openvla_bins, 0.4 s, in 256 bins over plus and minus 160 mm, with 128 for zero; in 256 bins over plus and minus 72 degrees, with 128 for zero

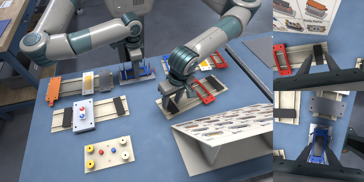R -4 -102 752, 6 57 82, -22 -79 57, 57. L 154 55 647, 5 57 82, -90 39 -21, 54. Base. Camera 603, -5 -57 -82

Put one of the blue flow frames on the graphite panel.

128 128 128 128 128 128 94 128 129 128 128 128 128 107 128 128 128
